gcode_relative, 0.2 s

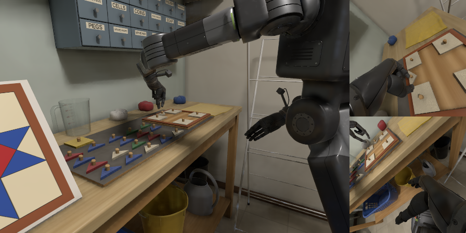R 255 -9 -9, -21 87 -45, 91 0 -42, 96, tips 15 -12 123, 21 106 124, 4 106 125, -13 107 122, -28 104 102. L 606 307 80, 0 0 -100, -70 71 0, 11, tips 15 -28 124, 15 -65 125, 6 -43 74, -10 -40 66, -21 -39 60. Base. Camera -390 665 305, 88 -39 -26, -41 -91 -1

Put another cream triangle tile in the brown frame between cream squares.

T2 G91 G1 X-47.8 Y21.7 Z-1.2 A0.2 B-0.2 C-5.5 S10.8
